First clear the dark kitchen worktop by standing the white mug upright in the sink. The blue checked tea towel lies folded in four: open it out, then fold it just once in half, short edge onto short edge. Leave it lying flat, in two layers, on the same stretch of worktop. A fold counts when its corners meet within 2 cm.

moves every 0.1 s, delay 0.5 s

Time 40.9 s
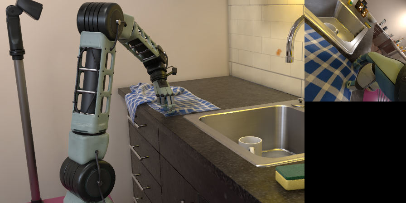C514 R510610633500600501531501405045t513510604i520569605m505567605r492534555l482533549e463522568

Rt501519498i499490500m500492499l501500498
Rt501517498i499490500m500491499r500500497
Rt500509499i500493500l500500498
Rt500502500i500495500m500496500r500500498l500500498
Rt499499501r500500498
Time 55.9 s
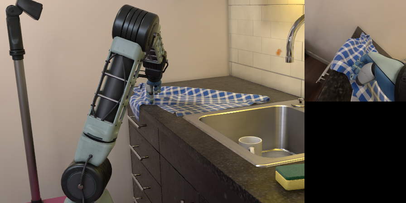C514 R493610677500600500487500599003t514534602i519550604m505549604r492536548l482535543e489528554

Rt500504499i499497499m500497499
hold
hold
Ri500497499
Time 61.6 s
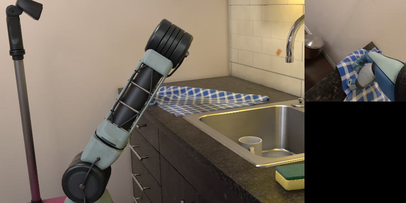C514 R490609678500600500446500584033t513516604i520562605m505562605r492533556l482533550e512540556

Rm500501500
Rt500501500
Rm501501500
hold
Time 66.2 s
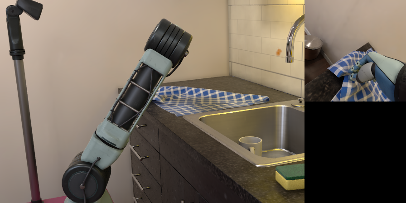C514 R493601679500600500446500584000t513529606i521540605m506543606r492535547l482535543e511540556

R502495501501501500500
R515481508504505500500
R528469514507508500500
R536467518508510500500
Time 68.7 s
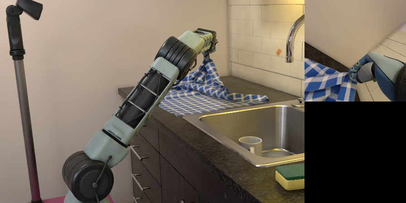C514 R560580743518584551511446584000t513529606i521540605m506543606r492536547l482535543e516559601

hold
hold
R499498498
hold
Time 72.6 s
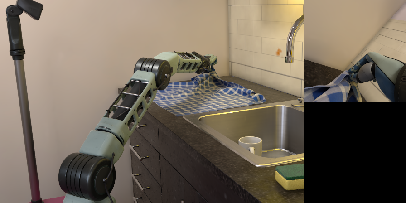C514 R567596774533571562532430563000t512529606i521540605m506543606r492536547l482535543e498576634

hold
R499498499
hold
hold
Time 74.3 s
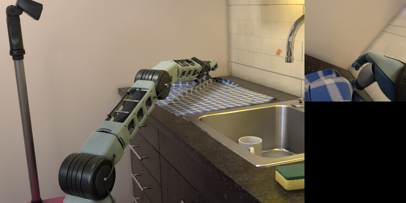C514 R568602779533571562532430563037t512515605i520564605m506564606r492533555l482533549e497585640

R490460474494500503500
R490471468488500506500
R490479461485500508500
R489484457484501509500
R489486457483501509500
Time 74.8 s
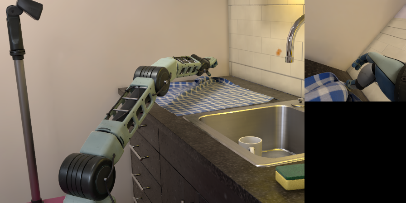C514 R567594776533571562532430564037t512515605i520564605m506564606r492533555l482533550e495578637

R488487458483500509500
R489488458483500508500
R489488461484500508500
R493492476490500505500
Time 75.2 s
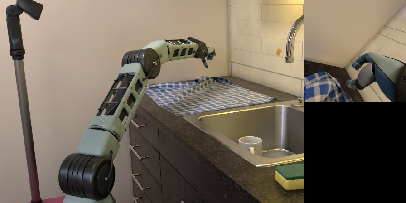C514 R562585759524586546539448576037t512515605i520564605m506564606r492533555l482532550e486561629

R497496491496500502500
hold
hold
hold
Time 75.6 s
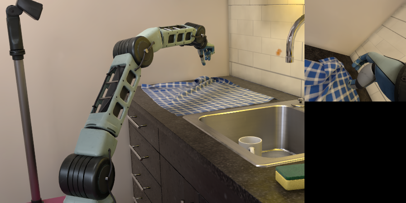C514 R557580741513597523544474586037t512515605i520564605m506564606r492533555l482532550e481552622

hold
hold
R499498500
hold
hold
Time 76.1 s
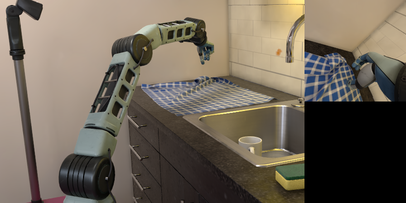C514 R556580738511598519545478587037t512515605i520564605m506564606r492533555l482532550e481552621

hold
R490506514502500499500
R480514528504500499500
R475518534505500499500
R476517533505500499500
R477516533505500499500
R479515530504500499500
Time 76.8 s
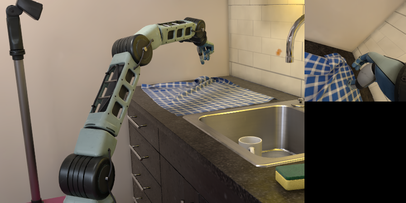C514 R556580739511597520545477587037t512515605i520564605m506564606r492533555l482532550e481553623

R486508519503499499500
R494502506
hold
R499498498
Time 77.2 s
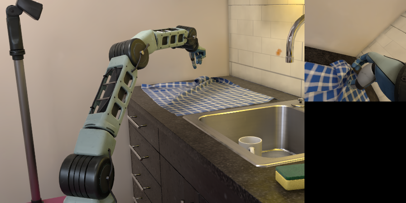C514 R546588754512596526544471585037t512515605i520564605m506564606r492533555l482532550e476559630

hold
R499498499
R501500502501502503500t500502499m500499499
R504504506504505508500t501507499i500497500m500496499r500500499l500501499
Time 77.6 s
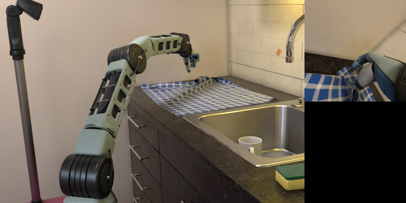C514 R541592761513595530543468584037t512515605i520564605m506564605r492533555l482532550e475561633

R507507509505507512500t500501500i499500500m500499500r500501500l500501500
R507507511506507514500t500504500i500498500m500498500r500500499
R507508511506507513500t500499500i500498500r500500501l500500501
R507508511506507513500t500503500i500498500r499500500
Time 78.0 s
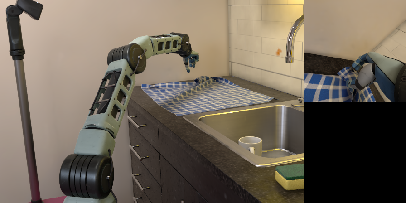C514 R541592762512595530545468583036t513515604i520564605m506564605r492533555l482532550e476562634

R507507510506507513500t500499500r500500501
R507507510506507514500t500503500i500499500m500498500r500500499
R506508511506507514500t500498500m500500501r501500500
R507509511506507513500r500501500
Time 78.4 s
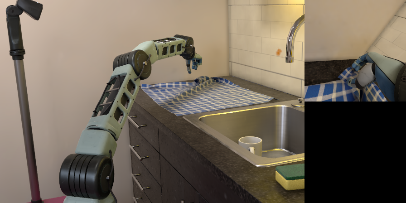C514 R544595766499593536558471577030t513519604i520562605m506561605r492534555l482533550e479568637

R506508511506507513500m500501500r500500501
R506508511506507513500
R505505508505505510500i500501500
R502502503502502505500
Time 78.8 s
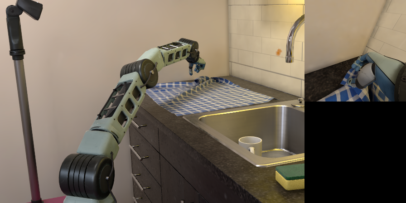C514 R547600773482587546572480566028t513520604i520560605m506560605r492534555l482533550e487580642

Rr500500499
hold
hold
hold
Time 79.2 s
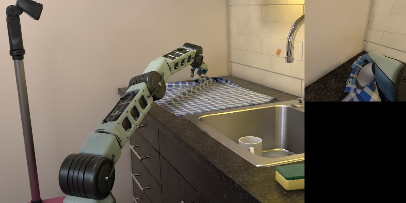C514 R550603778472579555581489557030t513518604i520560605m506561605r492534556l482533550e493593646

hold
R500498498
hold
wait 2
R500508498
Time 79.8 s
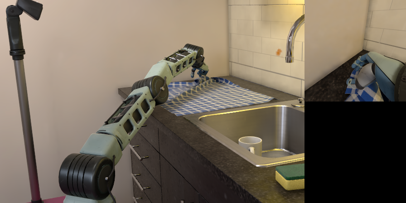C514 R550604778471579555582490557031t513518604i520561605m506561605r492534555l482533550e494594646

R500517497
R499516498
R499510499
R499504499
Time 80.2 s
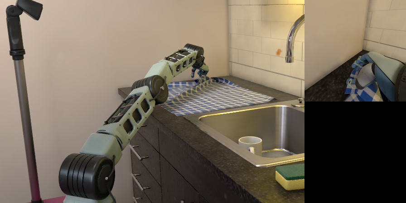C514 R550603778471579555581490557031t513518604i520561605m506561605r492534555l482533550e494594646

hold
hold
Rt499503500i500497500m499496500
R500499499i500496500m500495500
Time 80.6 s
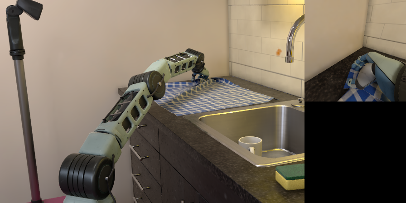C514 R550610777471579555582490557030t513518604i520561605m506561605r492534555l482533550e491589645

R500499499501501499500i500496500
Rt500503500i500496500m500495500
R499499499501500499500i500496500m499495500
R499499499501500498500t500503500i500496500m500495500
R499500499501500498500t499503500i500496500m500494499
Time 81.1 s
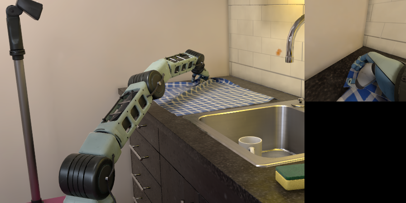C514 R550610777471579555581490557026t513520604i520559605m506560605r492534555l482533550e491588645

R499500498501500498500i500496500m500494499
R500499498502500498500t499503500i500496500m499494500
R499499499502500497500t499503500i500496500
R499500499502500497500t500503500i500496500m500495500
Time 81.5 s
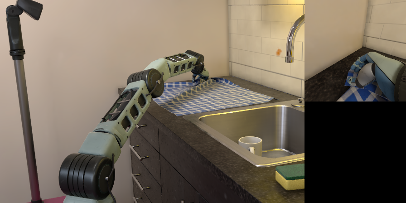C514 R550610777473578556582487556019t513523604i520554605m506555606r492534555l482533550e490586644

R499500499502500498500t500503500i500495500m500494499e494496500
Rt500503500i500495500e496499501
R499500499500500499500t500504500i500495500m499493499
Rt500504500i500495499
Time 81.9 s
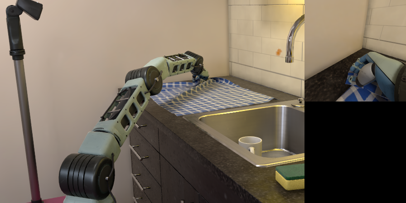C514 R550610777476578558581483556010t513526604i520549605m505549606r492534555l482533550e489583643

Rt500504500i500495498m500493499
Rt500505500m500492499
Rt500506500
Rt500504499i499500500m499495498
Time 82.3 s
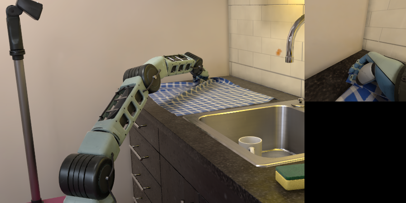C514 R550610777478577560581480556002t513530604i520543606m506546606r492534555l482533550e487582643

Rt501510497i498496499m498492496r500500499l500500499
R498500500t501515495i497494498m498489495r500500497l500500498
R498492499t501516494i497493497m498488494l501500498
R498483498l501500498
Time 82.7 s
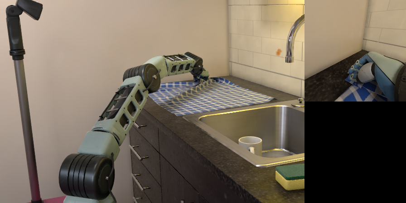C514 R550610777478577560581479556000t513530605i521541605m507544608r492534555l482533550e487582643

R498476498t501514495i498494498m497491495r500500498l501500498
R498477498t501510497i499496499m497493496r500500498l500500498
R498486498t501509498r500500498l500500498
R499494499i499497499r500501498
Rl500501499
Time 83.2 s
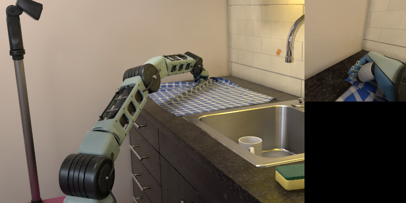C514 R550608777478577559581480556000t512531605i520541605m508543607r492534553l482533548e487581643

hold
Rt501509497r499501500
hold
Ri500498499
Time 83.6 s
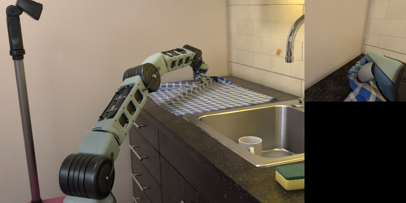C514 R549601777478577559581480556000t512531605i519539604m505543607r492534550l482533546e487581643

R499494498501500500500
R496476497505502498500
R494457496509503496500
R494449495509503496500i499499500
R497449492508503497500
R499448488507503497500
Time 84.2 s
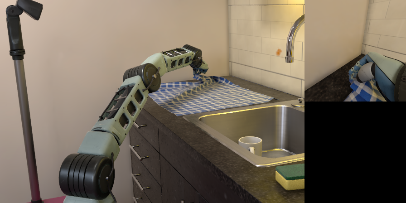C514 R550601777478577560581480556000t512532605i520538604m505543607r491535550l482534545e487581643

R503451484505504498500
R508455478503504499500
R513458472502504500500
R519463466499504501500
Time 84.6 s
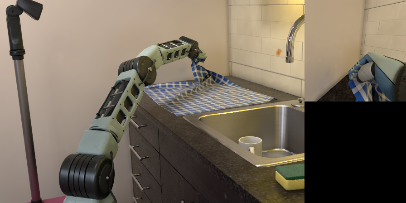C514 R548581775485570570582469549000t512532605i520539604m505543607r491535550l482534545e483572639

R522470464496503502500
R524475460495503502500
R524481459495503503500
R525485456494504504500
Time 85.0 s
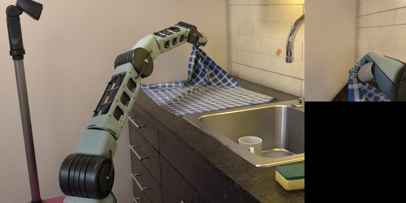C514 R552561766490566575584465542000t512532605i519539604m505543607r491535550l482534545e481563633

R526492456492504504500
R525497456491503505500
R524502455491503505500e506491485
R523507455494504504500e499485482
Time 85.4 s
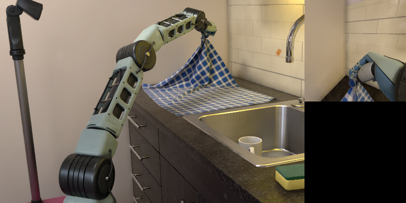C514 R562550750491570570587471540000t512532605i519539604m505543607r491535550l482534545e485557625

R521511456497504503500t501509497e495481478
R522516455498504501500
R519518460498503500500
R510511476
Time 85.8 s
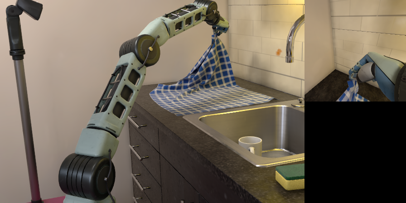C514 R574550730489578562591482538000t512532605i519539604m505543607r491535550l482534545e488552617

R503503492t501508498
hold
hold
hold
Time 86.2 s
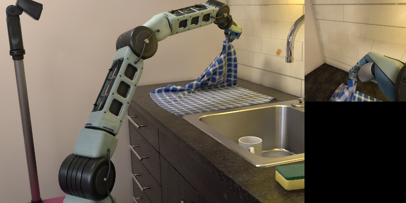C514 R584557712491580559593486534000t512532605i519539604m505543607r491535550l482534545e486543607

hold
R499498499
hold
hold
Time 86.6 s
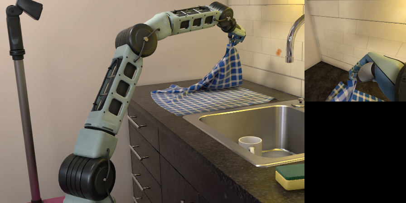C514 R585558710491580559593486534000t512532605i519539604m505543607r491535550l482534545e486543606

hold
hold
hold
hold
hold
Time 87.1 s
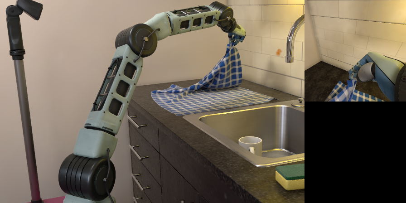C514 R585558710491580559593486534000t512532605i519539604m505543607r491535550l482534545e486543606

hold
hold
hold
hold
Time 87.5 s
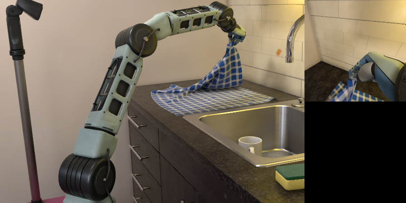C514 R585558710491580559593486534000t512532605i519539604m505543607r491535550l482534545e486543606

hold
R506506488499506506500
R513515476497511512500
R517520471497512515500
R518521470497512514500
R519522469496512514500
R518522472496511514500
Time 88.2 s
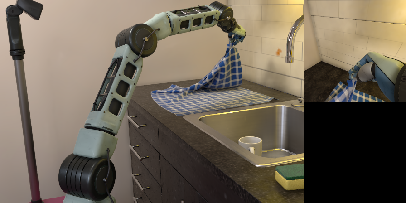C514 R585558709491580559594487533000t512532605i519539604m505543607r491535550l482534545e486543606

R520523474496512515500
R520522476497512514500
R520526477496512514500
R520526477496512514500
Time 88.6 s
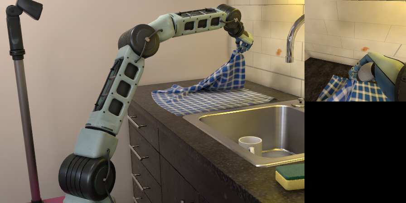C514 R593568697484580557598509515000t512532605i519539604m505543607r491535550l482534545e490544606

R520527479497512514500
R518526482497511513500
R510516489498507509500
R503504497499502503500
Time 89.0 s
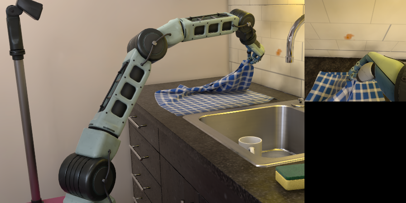C514 R602578686477579557595531496000t512532605i519539604m505543607r491535550l482534545e498550607

R499498500
hold
hold
hold
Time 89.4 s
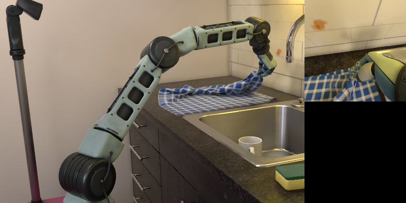C514 R610590678470577557585549478000t512532605i519539604m505543607r491535550l482534545e508557608

hold
R498499501
hold
hold
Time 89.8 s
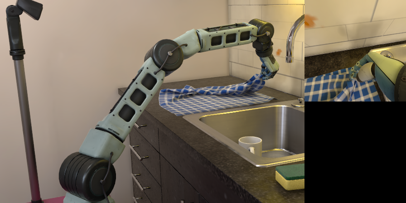C514 R610591678470577557584549478000t512532605i519539604m505543607r491535550l482534545e508558609

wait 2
R494487510502496494500
R489475521503492488500
R485468526503491485500e479489506
R485469527503491485500
R483470528504491485500
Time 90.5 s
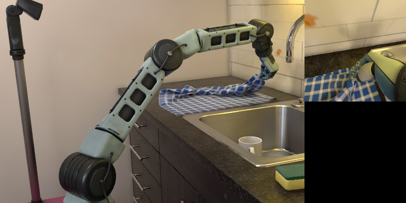C514 R610591678470577557584549478000t512532605i519539604m505543607r491535550l482534545e508558609

R484471527504491486500
R484473528503491486500
R483473528503491485500
R481473530504490485500
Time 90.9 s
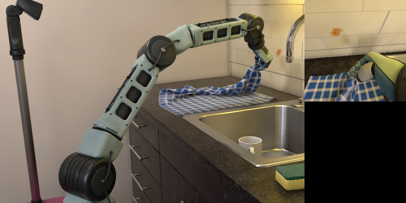C514 R605579689478579557594532492000t512532605i519539604m505543607r491535550l482534545e500554611

R482474530504491486500
R482476529504491486500
R484481524503492488500
R496500505501498497500
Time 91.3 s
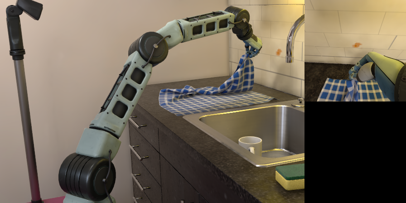C514 R598567701488580559599510507000t512532605i519539604m505543607r491535550l482534545e494550612

R510521485499505508500
R517531474498508513500
R517533473498508513500
R517533472498508514500
